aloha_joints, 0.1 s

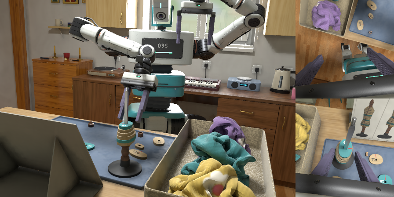R joints 108 26 -112 102 -112 80 -75, 573 -160 195, 52 -25 -82, -44 -90 0, 58. L joints 126 32 -70 105 -45 115 -90, 281 120 454, 0 0 -100, 0 -100 0, 128. Torso joints 403. Base. Camera 1514 -179 514, -96 8 -25, 7 100 4
[2.208, 0.550, -1.218, 1.838, -0.790, 1.998, -1.572, 1.00, 1.885, 0.457, -1.958, 1.776, -1.952, 1.399, -1.313, 0.45, 0.403, 0.000, 0.000, 0.000]

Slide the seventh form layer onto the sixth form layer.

[2.212, 0.547, -1.217, 1.828, -0.788, 2.004, -1.574, 1.00, 1.926, 0.446, -1.960, 1.839, -1.917, 1.428, -1.260, 0.45, 0.400, 0.000, 0.000, 0.000]
